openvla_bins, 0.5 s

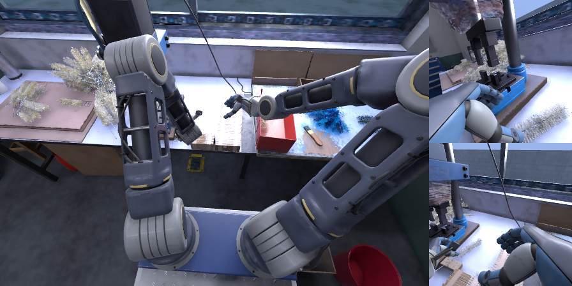R 48 -128 687, -68 35 64, 12 -81 58, 54, tips 13 6 104, 18 73 106, 3 73 105, -10 73 102. L -161 -107 865, 12 -7 99, 90 42 -8, 59, tips 13 -4 105, 18 -75 105, 3 -76 105, -10 -76 102. Camera 1485, 0 -57 -82

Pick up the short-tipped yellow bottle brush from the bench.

121 130 126 130 124 118 172 128 128 128 128 128 128 128 128 128 128 128 128 128 128 128 128 128 128 187 128 128 128 128 128 128 128 128 128 128 128 128
